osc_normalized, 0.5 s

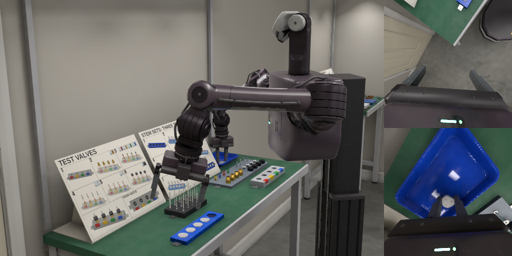R 195 -735 817, 0 0 -100, -99 -17 0, 30. L 500 382 1061, 23 -14 -96, -96 12 -25, 110. Base. Camera 571 1554 1519, -10 -97 -22, -99 10 -2

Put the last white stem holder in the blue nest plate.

[-0.013, 0.101, 0.248, -0.001, -0.012, 0.015, 1.00, 0.000, 0.000, 0.000, 0.000, 0.000, 0.000, -1.00, 0.000, 0.000, 0.000]
